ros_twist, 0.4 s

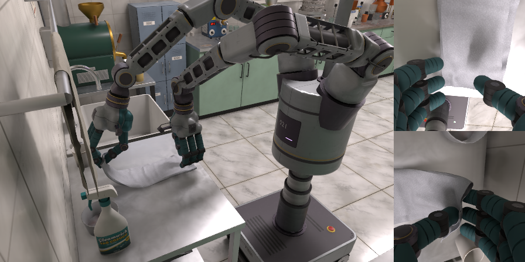R 990 -133 1020, 37 0 -93, 93 0 37, 0, tips 0 -15 230, 37 12 233, 0 14 234, -37 13 234. L 640 -119 926, 0 0 -100, 9 -100 0, 53, tips 0 42 231, 37 -40 234, 0 -40 234, -37 -40 234. Camera 1034 856 1695, -36 -78 -52, -91 42 0

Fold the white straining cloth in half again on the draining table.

right_twist: {linear: {x: 0.000, y: 0.000, z: 0.000}, angular: {x: 0.00, y: 0.00, z: 0.00}}
right_gripper: {position: 0.000}
right_thumb: {thumb_x: 0.000, thumb_y: 0.000, thumb_z: 0.000}
right_index: {index_x: 0.000, index_y: 0.000, index_z: 0.000}
right_middle: {middle_x: 0.000, middle_y: 0.000, middle_z: 0.000}
right_ring: {ring_x: 0.000, ring_y: 0.000, ring_z: 0.000}
left_twist: {linear: {x: 0.000, y: -0.002, z: -0.042}, angular: {x: 0.00, y: 0.00, z: 0.00}}
left_gripper: {position: 0.053}
left_thumb: {thumb_x: 0.000, thumb_y: 0.000, thumb_z: 0.000}
left_index: {index_x: 0.000, index_y: 0.000, index_z: 0.000}
left_middle: {middle_x: 0.000, middle_y: 0.000, middle_z: 0.000}
left_ring: {ring_x: 0.000, ring_y: 0.000, ring_z: 0.000}
